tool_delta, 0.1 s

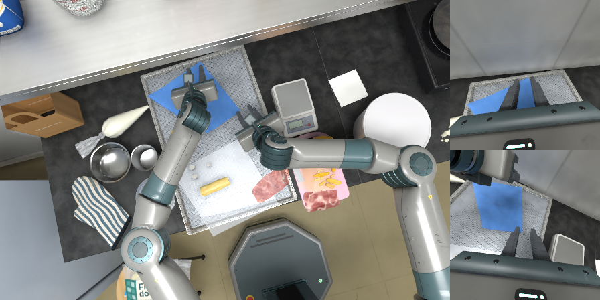R 58 857 214, -24 77 59, 86 -11 50, 30. L -106 861 354, -7 64 76, 97 -14 21, 30. Camera 965, -1 99 11, 100 1 0

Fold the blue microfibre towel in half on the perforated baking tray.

R503491511500505519500 L510509521498507520500
